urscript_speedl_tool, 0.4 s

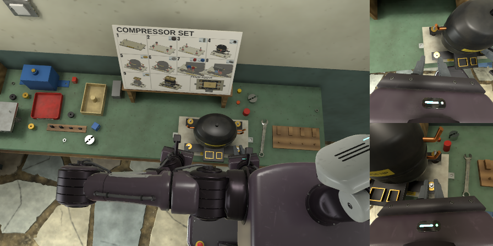R 217 1282 323, -7 67 74, 99 -1 10, 12. L -14 1209 307, 13 82 56, 97 0 -23, 32. Base. Camera 1339, 0 95 32, 100 0 0

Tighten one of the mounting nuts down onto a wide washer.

speedl(in_tool([0.000, 0.000, 0.000, -0.45, -0.01, 0.41]), a=5) # right
rq_move(233) # right
speedl(in_tool([0.000, 0.000, 0.000, 0.00, 0.00, 0.00]), a=5) # left
rq_move(180) # left
set_base([0.000, 0.000, 0.000])
